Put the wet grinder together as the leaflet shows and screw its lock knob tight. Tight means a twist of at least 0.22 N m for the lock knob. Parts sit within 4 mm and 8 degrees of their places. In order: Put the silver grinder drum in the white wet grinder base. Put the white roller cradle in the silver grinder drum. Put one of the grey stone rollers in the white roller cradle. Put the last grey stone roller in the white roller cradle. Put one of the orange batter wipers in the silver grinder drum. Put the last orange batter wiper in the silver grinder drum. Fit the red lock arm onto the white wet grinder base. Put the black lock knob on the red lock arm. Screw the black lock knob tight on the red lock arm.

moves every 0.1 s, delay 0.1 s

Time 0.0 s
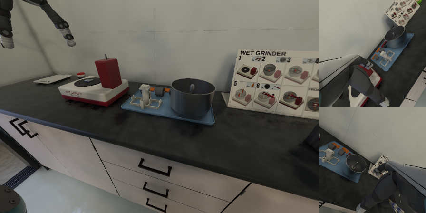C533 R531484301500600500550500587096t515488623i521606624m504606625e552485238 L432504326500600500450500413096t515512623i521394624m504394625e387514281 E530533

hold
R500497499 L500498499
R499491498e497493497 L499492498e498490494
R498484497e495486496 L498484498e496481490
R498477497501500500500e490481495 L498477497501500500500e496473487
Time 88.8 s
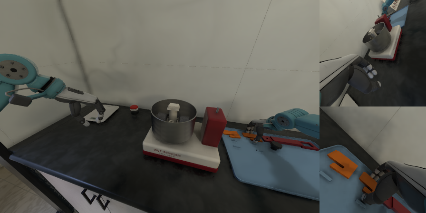C530 R633611361499600500525500597055t515512624i521581625m504581625e629546266 L441563329500600500422500437021t515471624i521435625m505435625e387558272 E500529

hold
Ri500501500m499501500
Rt500504500i500497500m500498500
Rt500506500i500495500m500496500
hold
Ri500495500m500495500
Rt500499500i500495500m500496500
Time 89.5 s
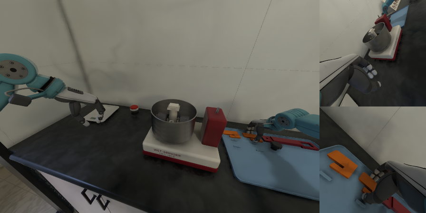C530 R633611361499600500525500597049t515514624i521578625m504577625e629546266 L441562329500600500422500437021t515471624i521435625m505435625e387558272 E500529

Rt500503500i500498500m499500500
Rt500505500m500501500
Rt500506500i500498500m500501500 Lt500503500i500497500m500497500
Rm500499500 Lt500506500i500494500m500494500
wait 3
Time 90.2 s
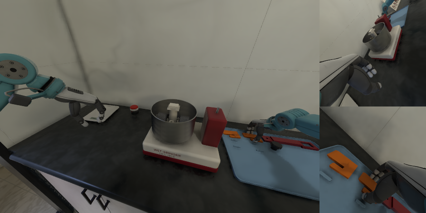C530 R633611361499600500525500597048t515514625i521577626m504578625e629546266 L441562329500600500422500437031t515476624i521430625m505430625e387558272 E500529

hold
R500502499 L502499501
R499496499 L509493502499499500500
R497488497499499498500 L518485503499498501500
R487477490499494494500 L529474505499497501500
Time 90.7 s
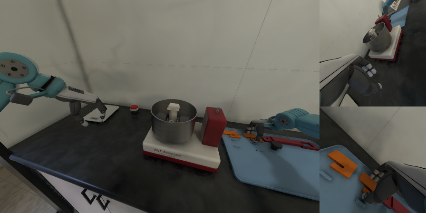C530 R633610361499600500525500597048t515515625i521578626m504578625e629546266 L443561329500600499422500437033t515477624i521429625m505429625e388557273 E500529

R475470480498489490500 L537466506498497501500
R466465474497486486500 L543461505497496502500
R460461471496484484500 L547459504497496502500e538461527
R457457471496483483500e504484489 L547459505498496502500e538455520
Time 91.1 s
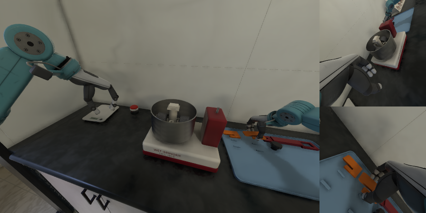C530 R624598353513599499512500599048t515515625i521578626m504578625e632542259 L457548332498600496426496433033t515477624i521429625m505429625e400548285 E500529

R456455472496483483500e500481495 L546458505498495502500e542455515
R457454473496482483500 L546457505498495501500e543452508
R458455473495482483500e498490502 L548458505498496501500e548453503
R458456471495483483500e491476507 L552464505498496501500e555458500
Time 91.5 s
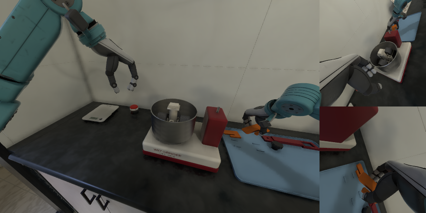C530 R607579341538593501487504599048t515515625i521578626m504578625e633534256 L477529333496600491430491429033t515477624i521429625m505429625e418527292 E500529

R456457470495483483500 L556472504498496502500e557461493
R455457469496483483500 L553482504499496502500e555469490
R454460470496483483500 L547491504499496501500
R451463474497482482500 L538499506499497500500
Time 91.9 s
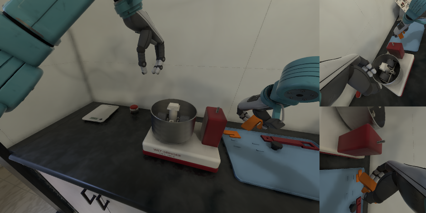C530 R589560329558581510465515592048t515515625i521578626m504578625e628524260 L499517335493599487435486425033t515477624i521429625m505429625e442510290 E500529

R446467479499482482500 L528503505499498500500e530492491
R441477490503482483500 L518503503500498500500e518493492
R437487502506482484500 L510502502e510496495
R436492509508482485500e448474526 L505501502e504499498
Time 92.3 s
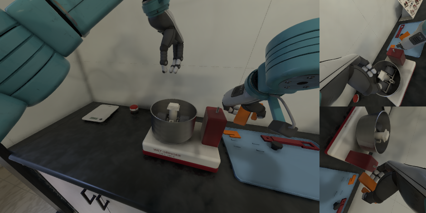C530 R568546321573563527447526581048t515515625i521578626m504578625e615509268 L512517337493599485438484423033t515477624i521429625m505429625e457506286 E500529

R437492512508482486500e447478522
R438491513509482486500e447483519
R439492514509482486500e448489516
R443493512509483487500e453492511
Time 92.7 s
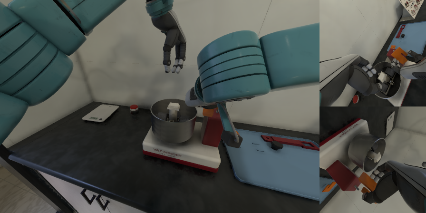C530 R541541326574542553434530569048t515515625i521578626m504578625e592500278 L514517337493599485438484423033t515477624i521429625m505429625e458506286 E500529

R449494509508485489500e459494507
R459494506506488491500
R469494505505490493500
R479496504503493495500i499496499m501498499 L500501500
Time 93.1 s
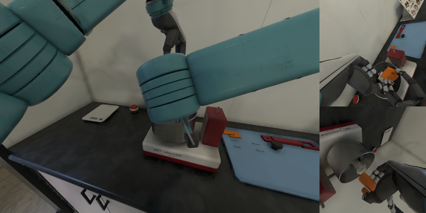C530 R519538331566522572426535557048t515515625i521578626m504578625e573497281 L514517337493599485438484423033t515477624i521429625m505429625e458506286 E500529

R487498502502496497500
R494499501
hold
hold
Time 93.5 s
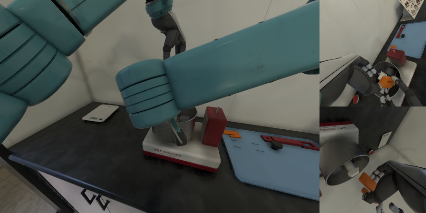C530 R512537332562517577424537553048t515515625i521577625m505577625e568497281 L513517337493599485438484423033t515477624i521429625m505429625e458506286 E500529

hold
hold
L500509499t500499500i500501500m500501500
L500519497500499501500t500493499i500504499m500502499e479507507
L498522496t500498500i500501500m500502500e477507508
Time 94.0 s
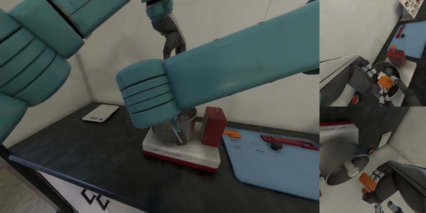C530 R512537332562517577424537553048t515515625i521577625m505577625e568497281 L514520337493599485439484423032t515477624i521430625m505429625e456507287 E500529

L498518496t500496500i500502500e482507506
L499514497t501488497i499507498m500504499
L500512498t500501500i499500500m499500500
L500508499t500492498i500505499m500503499
